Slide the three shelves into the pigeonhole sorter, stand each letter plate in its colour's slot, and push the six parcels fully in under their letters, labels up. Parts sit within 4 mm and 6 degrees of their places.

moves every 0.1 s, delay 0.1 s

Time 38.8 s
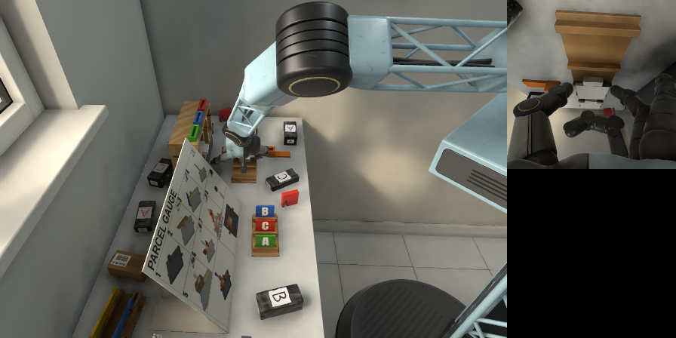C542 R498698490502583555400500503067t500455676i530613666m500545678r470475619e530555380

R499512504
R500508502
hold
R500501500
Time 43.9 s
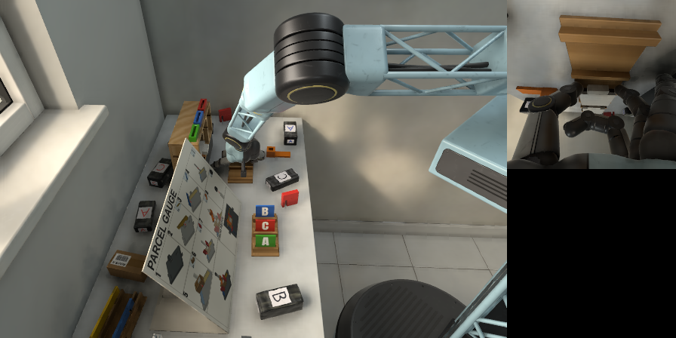C542 R498702490501583555400500503058t500472679i530613666m500554681r470475619e530559381

R505501499
R505501500
R504501501
R503501501
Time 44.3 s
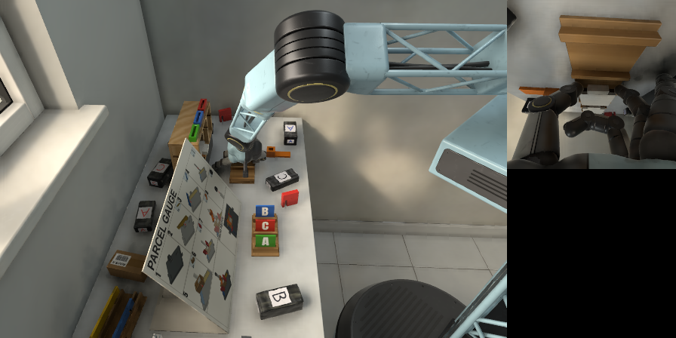C542 R499702490501583555400500502058t500472679i530613666m500554681r470475619e530558381

hold
hold
Rt500484499m500512500
Rt500486499m500516499
Rt500485499
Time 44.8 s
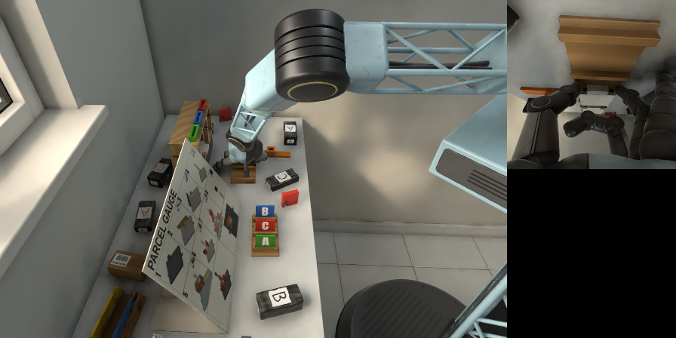C542 R500702490501583555400500502065t500468678i530613666m500556681r470475619e530558381

Rt500483499m500513498
R500500500t500493499m500501499
Rt500500499m500497499
Rt500505499
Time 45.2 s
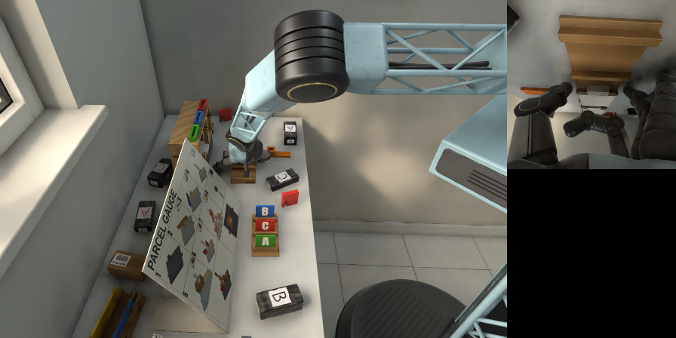C542 R500703490501583555400500503093t500453677i530613666m500570679r470475619e530559381

Rt500505499m500496499
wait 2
Rt500502500
hold
Rt500501500
R501499500
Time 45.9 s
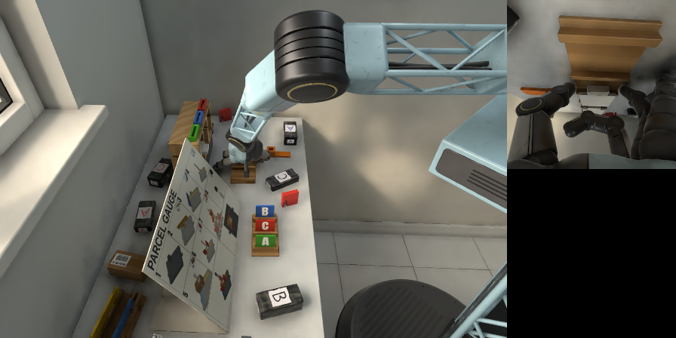C542 R500703490501583555400500503082t500459676i530613666m500564678r470475619e530559381

R501497500
R500496500
R498495500
R496496500
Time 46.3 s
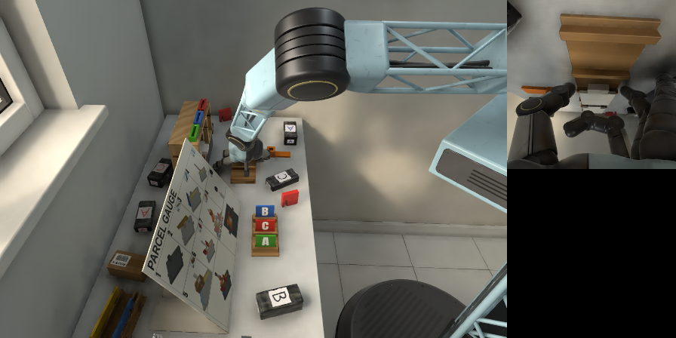C542 R500702490501583555400500503082t500459676i530613666m500564678r470475619e530558381

R494497500
R493499501
R494500501
R497500501
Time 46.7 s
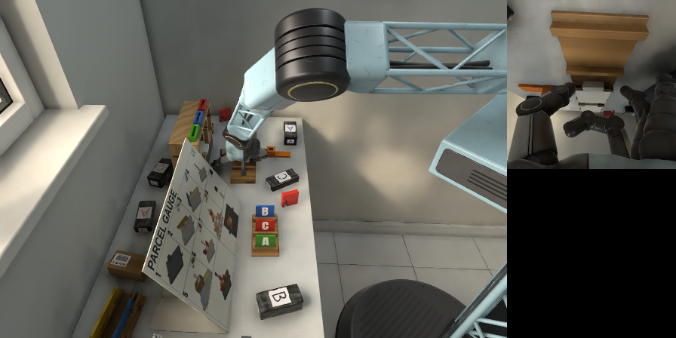C542 R498701490501583555400500503082t500459676i530613666m500564678r470475619e530558381

hold
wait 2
Rt500502500m500489500
Rm500484501
Rm500484500
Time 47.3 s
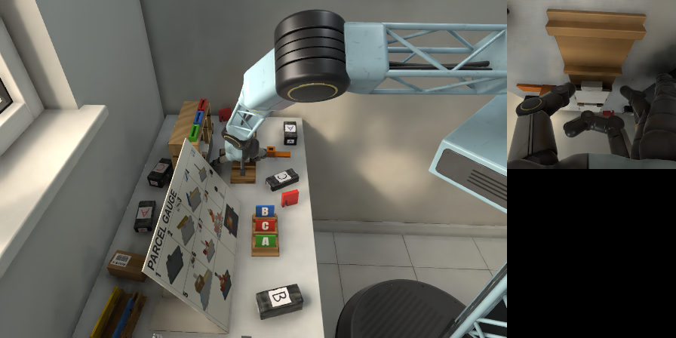C542 R497701490501583555400500503079t500459676i530613666m500562678r470475619e530558381

Rm500485500
Rm500488499
hold
hold
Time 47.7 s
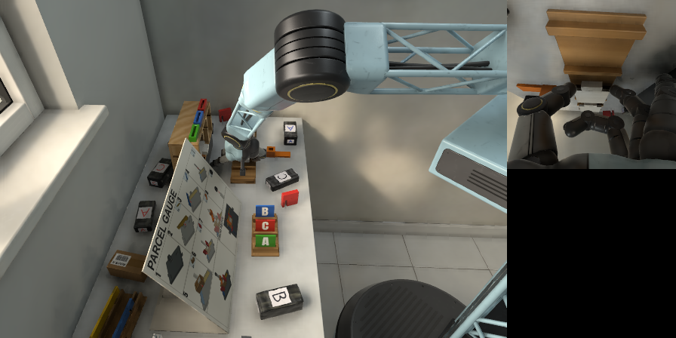C542 R497701490501583555400500503058t500461676i530613666m500542679r470475619e530558381

hold
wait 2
R500501501
R500503501
R501504501
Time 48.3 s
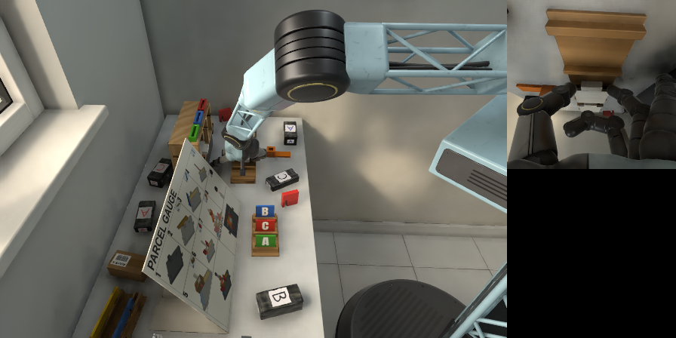C542 R497701491501583555400500503055t500461676i530613666m500539678r470475619e530558381

R500504501
hold
R500501500
hold
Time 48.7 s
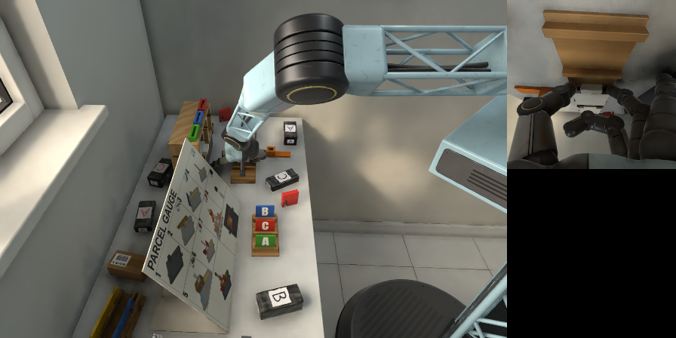C542 R497702491501583555400500503055t500461676i530613666m500539678r470475619e530560381

hold
Rt500515501
Rm500493502
Rt500514501
Rt500515500m500494502
Rt500518498
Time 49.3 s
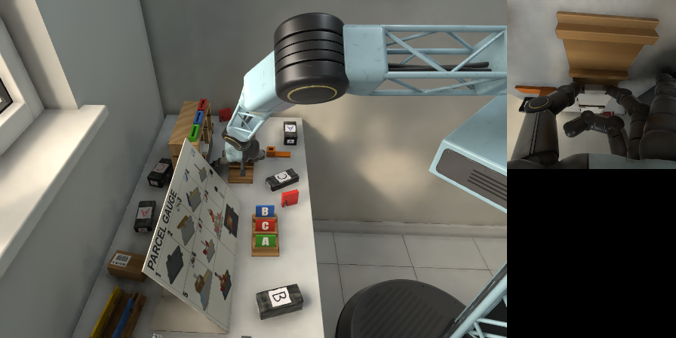C542 R497702491501583555400500503045t500469678i530613666m500537680r470475619e530559381

Rm500497500
Rt500511498m501497500
Rm501495500
hold
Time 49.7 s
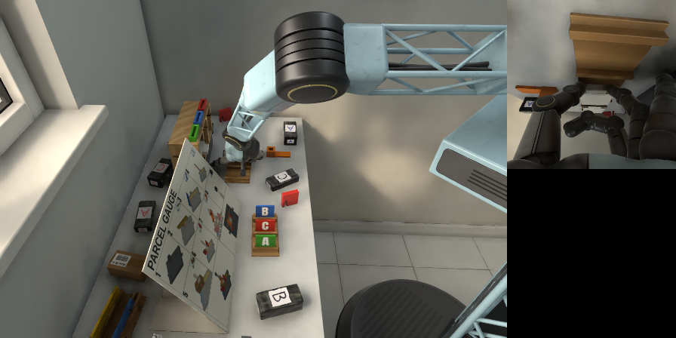C542 R497702491501583556400499503037t500478679i530613666m500539681r470475619e530559381

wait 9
R500502500
R501502501
R504502500
R506502500
R508502500
R509502500t500504499m500492499
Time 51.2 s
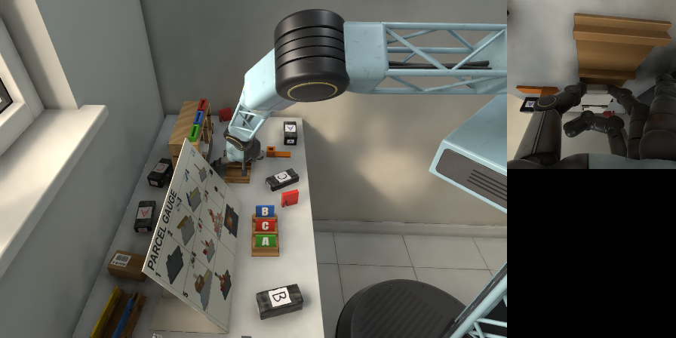C542 R498702491500583556400499503036t500481678i530613666m500540681r470475619e530558382

R509502500m500491499
R507501500
R506500500
R504498501
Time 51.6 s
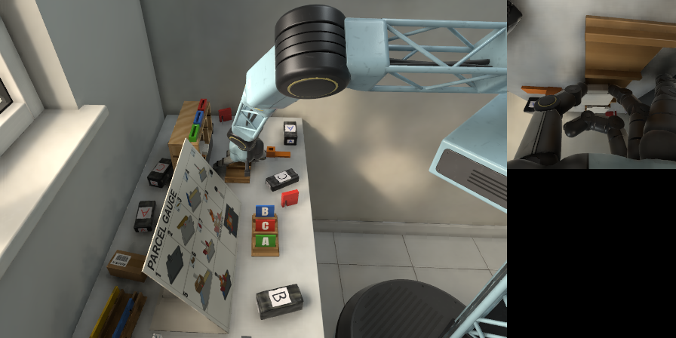C542 R501701490500583555400499502036t500481678i530613666m500540681r470475619e530557382

R502497501
R501496501
hold
R500498501
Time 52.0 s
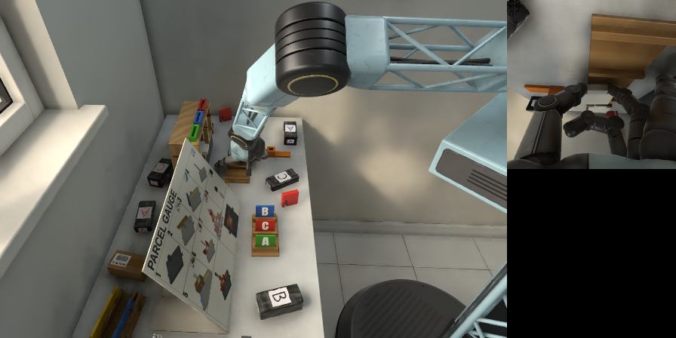C542 R502701490501583555400500503036t500481679i530613666m500540681r470475619e530556382

hold
hold
hold
Rm500483497
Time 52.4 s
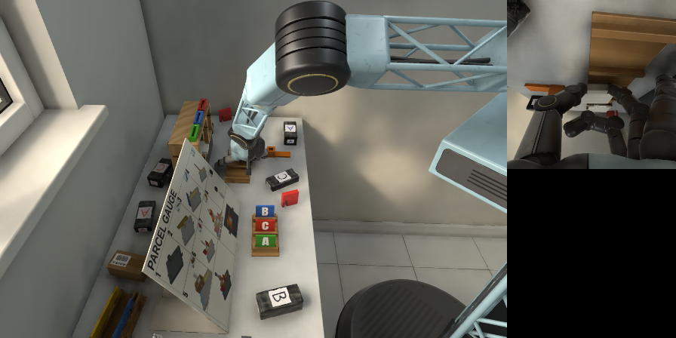C542 R502700491501583555400500503036t500481679i530613666m500540681r470475619e530556382

Rm500484498
hold
Rt500506498m500487498
hold
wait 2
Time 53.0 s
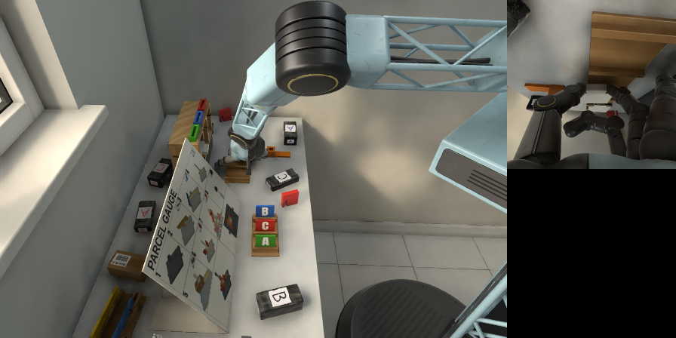C542 R502700491501583555400500503035t500479679i530613666m500537682r470475619e530556382

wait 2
R500496500e500499499
R499492499e501494496
R499486499e501490498
R500482500e502484498
R501481500500497500500e502482501
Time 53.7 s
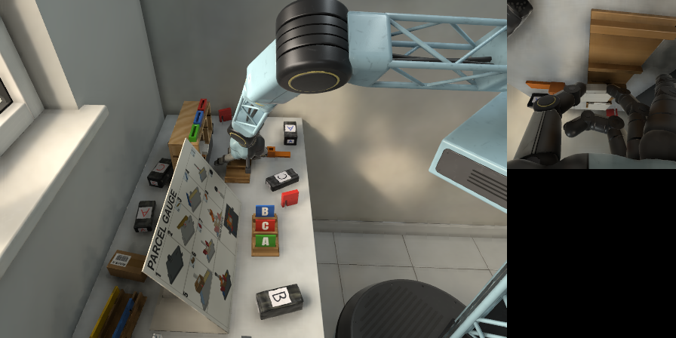C542 R502697490501583555400500503035t500479679i530613666m500537682r470475619e530553381

R501482499500494500500
R500483499501491500500
R500483501502489500500
R501483500502488500500
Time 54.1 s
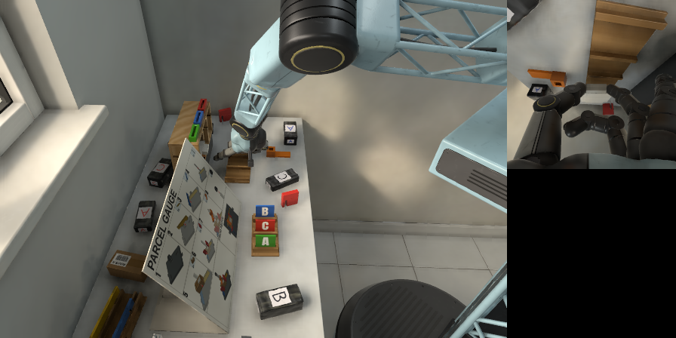C542 R501690490497583556400500495035t500479679i530613666m500537682r470475619e531544382

R502484499502488500500
R501487499501488501500
R501491500501488501500
R500494501501488501500
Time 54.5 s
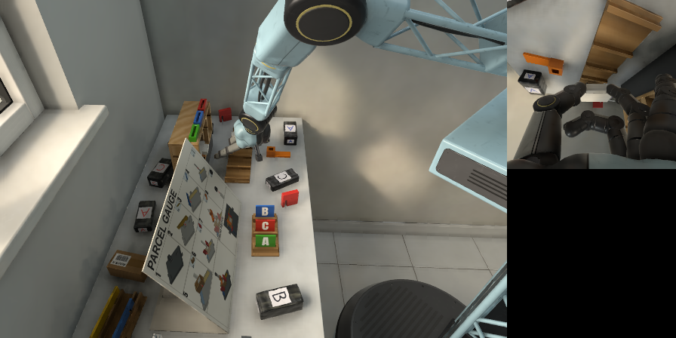C542 R502684490487582556402500478035t500479679i530613666m500537682r470475619e534534387

R499496500500488501500
R499496500500488501500
R499496501500488501500
R499496500500488501500
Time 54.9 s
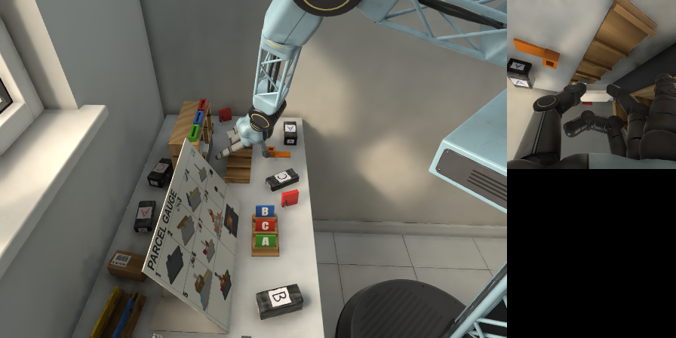C542 R501682490477581554407499462035t500479679i530613666m500537682r470475619e536526397

R498495500500487502500
R498495500500487502500
R498496501500488502500
R498496500500488501500
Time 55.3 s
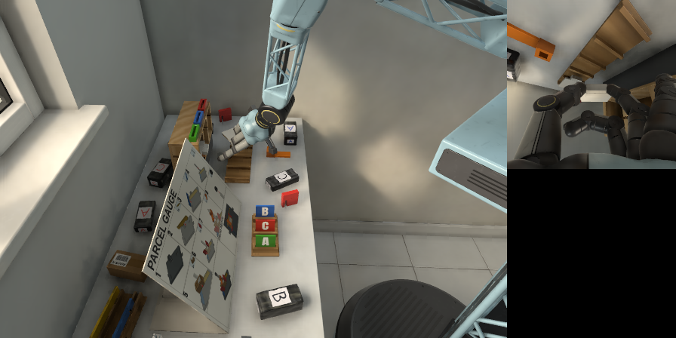C542 R500680490467580550416498447035t500479679i530613666m500537682r470475619e539521407

R499496501500487501500
R499495501500487501500
R500495502500488502500e512490530
R499496501500488502500
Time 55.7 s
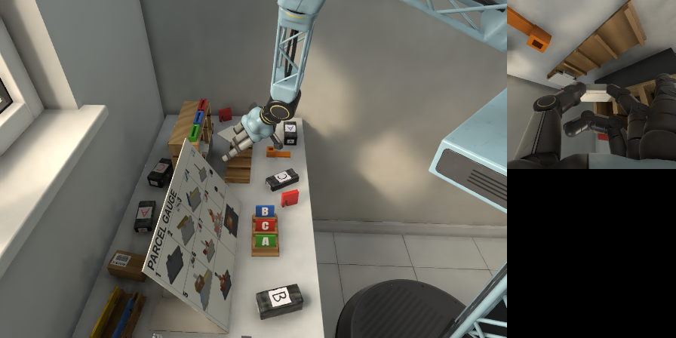C542 R499678490458579544426497433035t500479679i530613666m500537682r470475619e542517417

R500496502500488501500
R499495502500487501500
R499495502500487501500
R499496501500488501500
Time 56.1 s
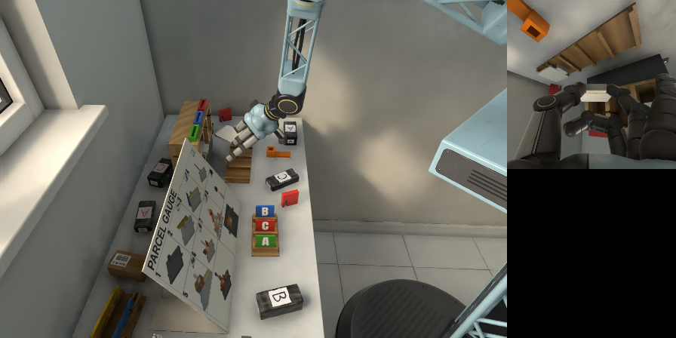C542 R498677490450578536439497421035t500479679i530613666m500537682r470475619e546514427

R499497500500488501500
R499496500500487502500
R499496501500487502500
R499496502500488501500
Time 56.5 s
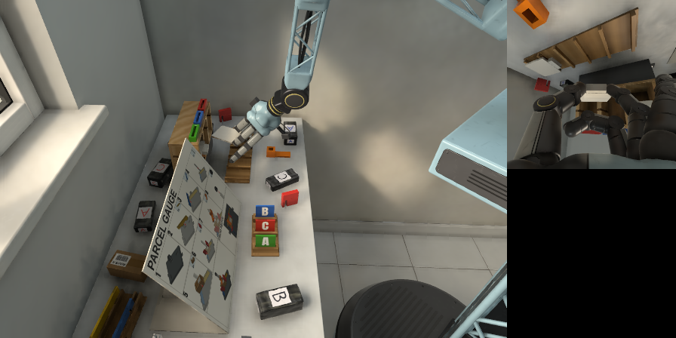C542 R498675490443578527453497412035t500479679i530613666m500537682r470475619e550512435

R498496502500488501500
R498496501500487501500
R498496501500487501500
R499496502500488501500
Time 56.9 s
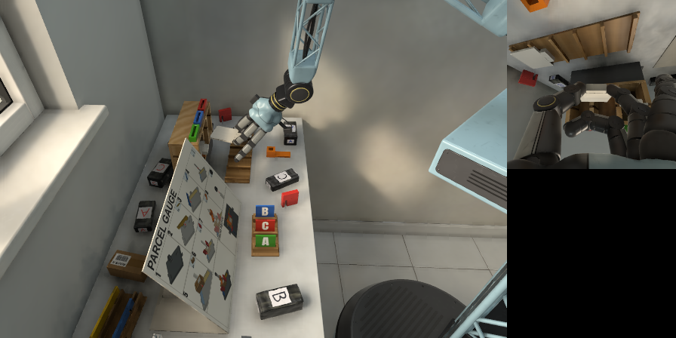C542 R497674490438577517469497405035t500479679i530613666m500537682r470475619e555511443

R498495501500488502500
R499496501500487502500
R499496502500488501500
R500497502499490501500
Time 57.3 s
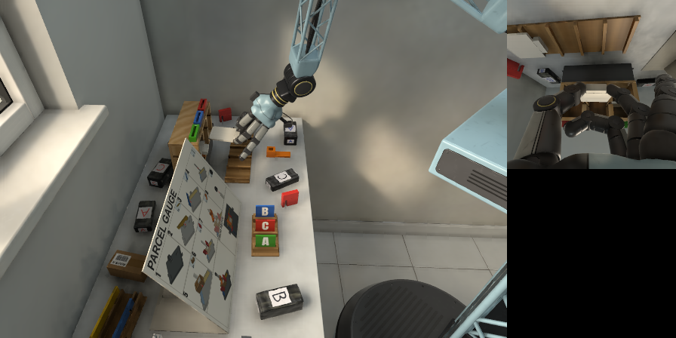C542 R496672490435575507486497401035t500479679i530613666m500537682r470475619e559511450

R499497500499492501500
hold
hold
hold
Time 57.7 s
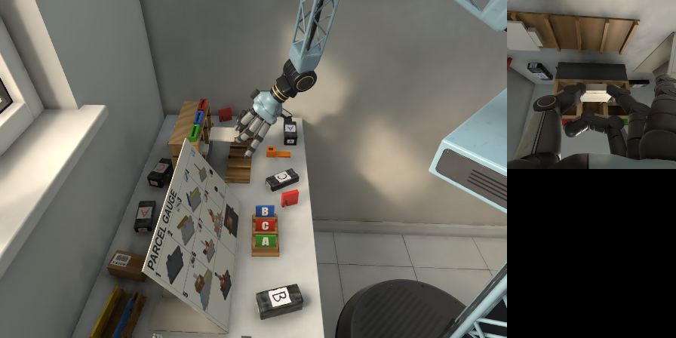C542 R496671491434575499497497400035t500479679i530613666m500537682r470475619e561511454

hold
hold
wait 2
R499499500
R497499500500501499500
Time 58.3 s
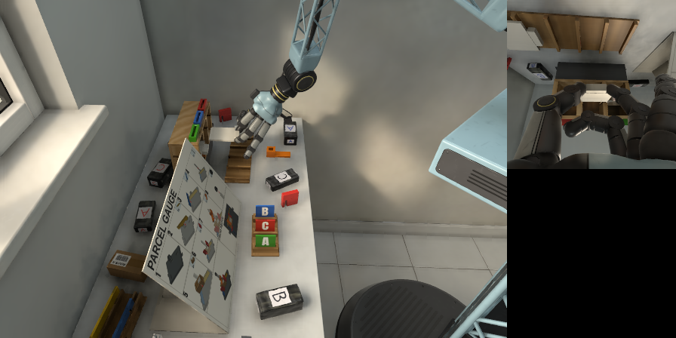C542 R496671490434575499497496400035t500479679i530613666m500537682r470475619e562511454

R495498500501502497500
R494498500501503497500
R494498500501503497500
R494499501500502498500
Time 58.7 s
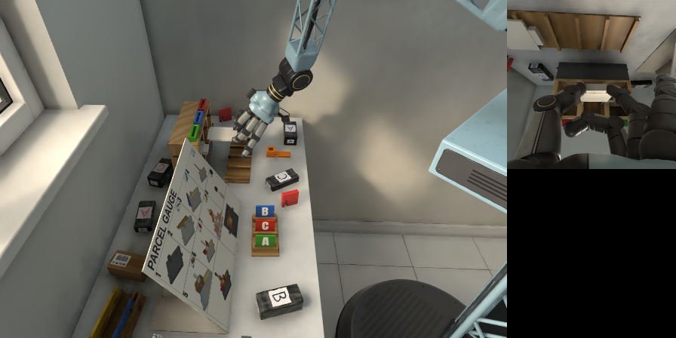C542 R494671490436577502494497400035t500479679i530613666m500537682r470475619e561510452

R494499500
R496500500
hold
hold
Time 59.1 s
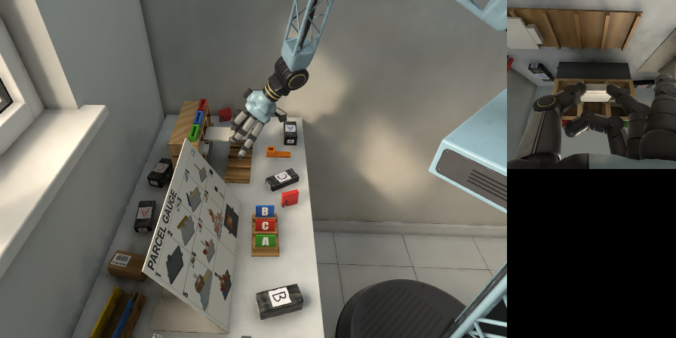C542 R492671491437578502493497400035t500479679i530613666m500537682r470475619e560510451

hold
R499500500
R498500500
R496500500
R496500500
R495500500
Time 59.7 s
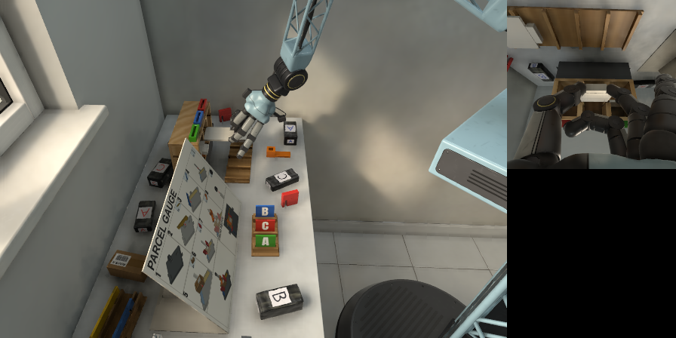C542 R491671491437578502493497400035t500479679i530613666m500537682r470475619e560510451

R495500501
R495499501
R496499500
R496499500
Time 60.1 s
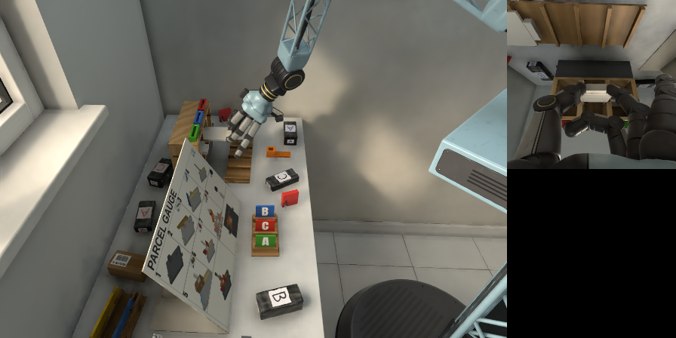C542 R489671491437578502493497400035t500479679i530613666m500537682r470475619e560511451

R497499500
hold
hold
hold
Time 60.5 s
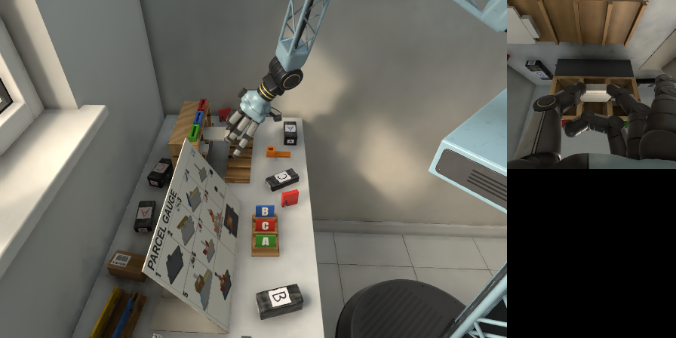C542 R488670491437578502493497400035t500479679i530613666m500537682r470475619e560511451

R498500500
R496500501
R494500500
R493499500
